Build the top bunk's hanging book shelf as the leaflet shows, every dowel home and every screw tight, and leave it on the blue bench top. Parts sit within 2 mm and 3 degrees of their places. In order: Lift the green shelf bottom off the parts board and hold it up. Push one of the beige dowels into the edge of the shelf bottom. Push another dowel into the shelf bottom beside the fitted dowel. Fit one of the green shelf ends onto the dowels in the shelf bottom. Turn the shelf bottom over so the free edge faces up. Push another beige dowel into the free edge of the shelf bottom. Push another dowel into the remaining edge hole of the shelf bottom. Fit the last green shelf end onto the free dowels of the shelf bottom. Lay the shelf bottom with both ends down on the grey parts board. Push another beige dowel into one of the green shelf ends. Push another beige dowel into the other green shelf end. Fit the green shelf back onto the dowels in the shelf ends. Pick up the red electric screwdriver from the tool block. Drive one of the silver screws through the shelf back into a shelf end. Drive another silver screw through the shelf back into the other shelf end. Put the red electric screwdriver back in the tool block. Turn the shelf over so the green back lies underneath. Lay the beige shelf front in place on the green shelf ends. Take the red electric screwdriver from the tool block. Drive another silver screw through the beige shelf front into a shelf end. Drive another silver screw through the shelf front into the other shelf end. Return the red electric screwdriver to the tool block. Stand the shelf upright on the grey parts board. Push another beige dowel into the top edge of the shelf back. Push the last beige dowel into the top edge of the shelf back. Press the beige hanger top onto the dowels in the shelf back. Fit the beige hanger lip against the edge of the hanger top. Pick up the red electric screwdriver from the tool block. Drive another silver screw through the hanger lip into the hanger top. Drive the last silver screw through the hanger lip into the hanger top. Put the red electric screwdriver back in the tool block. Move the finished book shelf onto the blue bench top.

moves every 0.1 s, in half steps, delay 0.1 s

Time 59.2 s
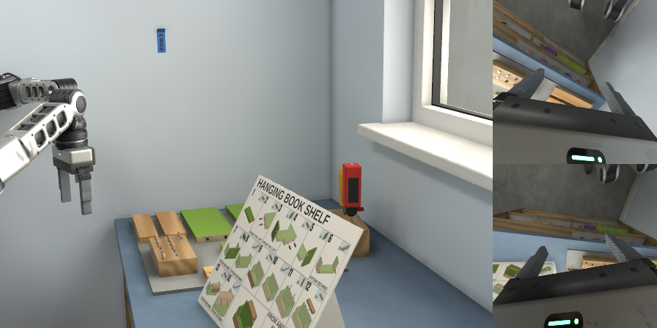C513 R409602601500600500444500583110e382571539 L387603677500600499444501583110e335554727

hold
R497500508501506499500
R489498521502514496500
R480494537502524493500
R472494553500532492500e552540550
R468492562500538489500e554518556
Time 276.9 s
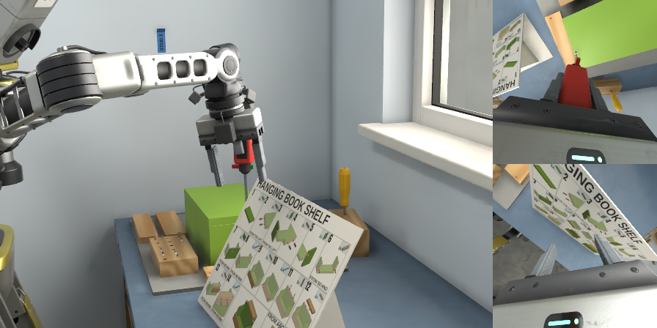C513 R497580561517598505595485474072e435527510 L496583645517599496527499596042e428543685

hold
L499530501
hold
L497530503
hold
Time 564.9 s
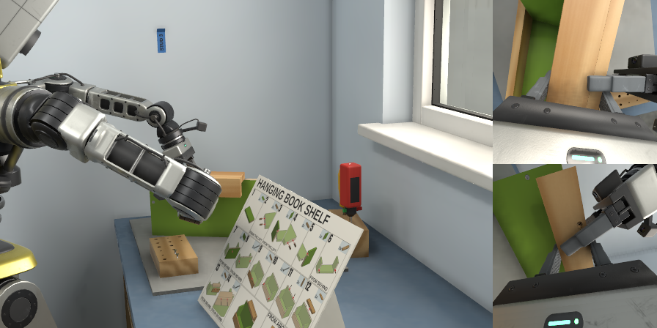C513 R465614691497499600500400499049e474587570 L465617695542591494484500401076e373553710

hold
hold
hold
hold
hold
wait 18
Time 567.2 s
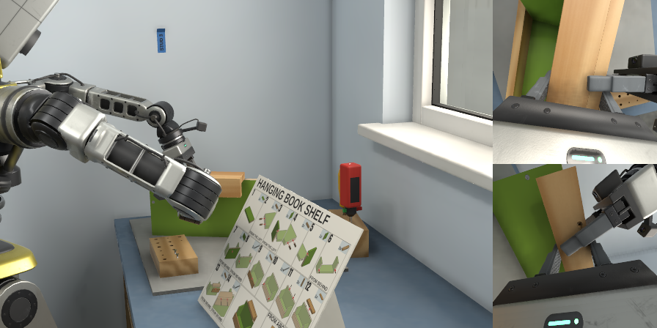C513 R465614691497499600500400499049e474587570 L465617695542591494484500401076e373553710

hold
hold
hold
hold
hold
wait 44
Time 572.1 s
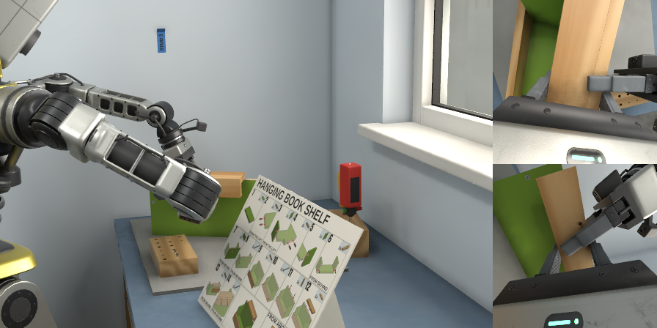C513 R465614691497499600500400499049e474587570 L465617695542591494484500401076e373553710

hold
hold
hold
hold
hold
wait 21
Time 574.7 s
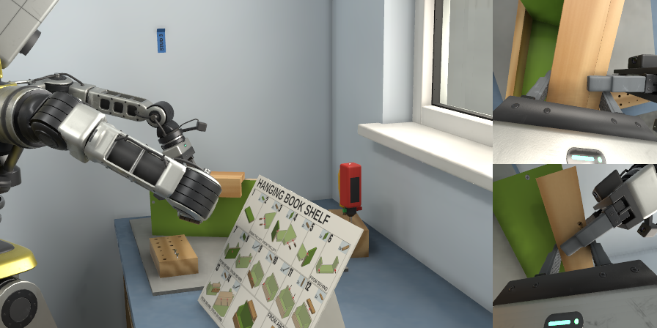C513 R465614691497499600500400499049e474587570 L465617695542591494484500401076e373553710

hold
hold
hold
hold
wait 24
R500504500497500500521
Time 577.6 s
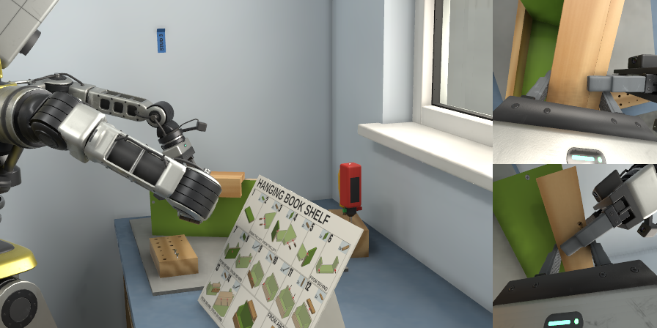C513 R465614691497499600500400499049e474587570 L465617695542591494484500401076e373553710

hold
hold
R500500500500500500500
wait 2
R502498493
R501496477
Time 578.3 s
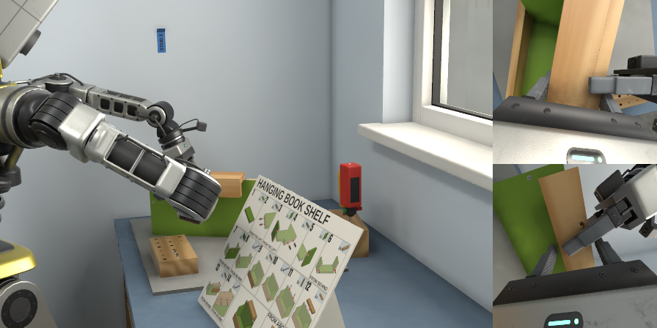C513 R465615691496500600500400500070e474587569 L465617695542591494484500401076e373553710

R503494462
R505496449
R522488453499502493510
R554468472498504483500
R580450489494506476500
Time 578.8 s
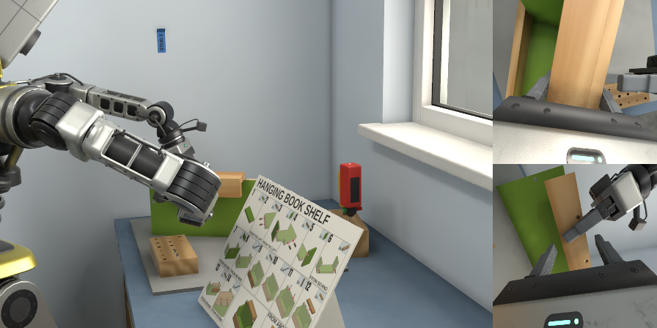C513 R469612680498501600496400501080e475579560 L465617695542591494484500401076e373553710

R592442497493506471500
R595440497493506469500
R596442495493508469500
R592448497490508466500
R588454498485508457500
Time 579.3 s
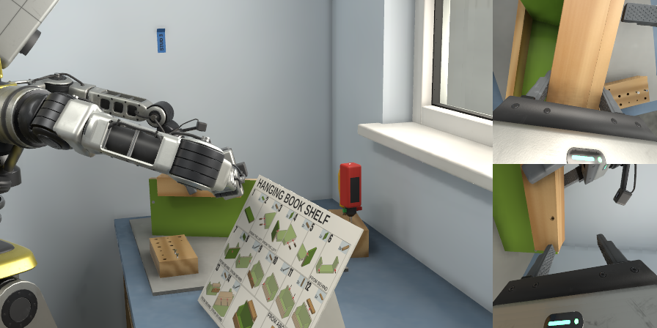C513 R493597679505508600469405509080e478567558 L465617695542591494484500401076e373553710

R577468497478506447500
R557484497476504441500
R541496497473504438500
R534504499470504438500
R533504497470504438500
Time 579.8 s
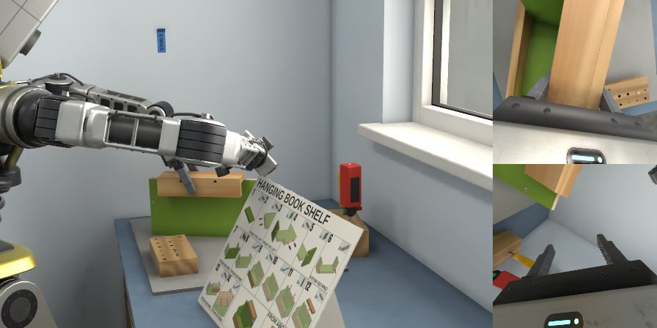C513 R510591678518523596428437529080e480558560 L465617695542591494484500401076e373553710

R533504497471502439500
R531504496470502441500
R533502497469502439500
R533502497467502441500
R533502497464498443500
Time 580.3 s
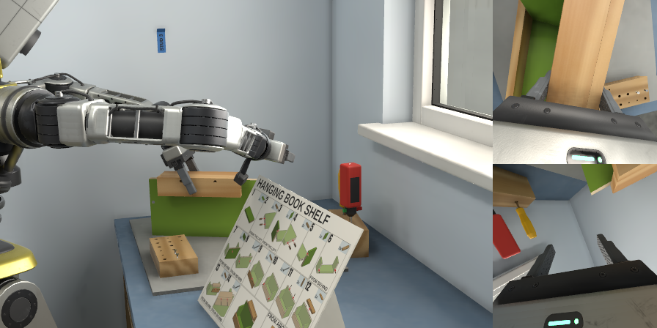C513 R519592677537534587409496540080e481553563 L465617695542591494484500401076e373553710

R531502496460494447500
R531504496455492451500
R531504496452490451500
R533504494451490453500e503472530
R531504493451490456500e503488524
